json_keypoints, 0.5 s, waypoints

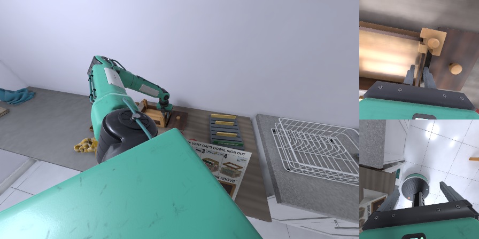R 429 -330 293, 0 0 -100, -34 -94 0, 110. L 353 693 48, 0 0 -100, 69 -73 0, 24. Base. Head 58 48. Camera 95 68 750, 35 57 -75, 85 -53 0
{"right": {"points": [429.5, -330.4, 412.5, 451.4, -269.2, 292.6, 407.5, -391.6, 292.5]}, "left": {"points": [353.2, 693.4, 167.8, 368.5, 677.5, 47.8, 338.4, 709.4, 47.8]}, "base": [0.0, 0.0, 0.000], "head": [1.012, 0.839]}

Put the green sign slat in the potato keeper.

{"right": {"points": [429.6, -330.6, 412.4, 450.9, -269.3, 292.4, 407.9, -392.0, 292.5]}, "left": {"points": [354.0, 694.5, 217.3, 369.3, 678.6, 97.4, 339.4, 710.6, 97.3]}, "head": [1.011, 0.839]}
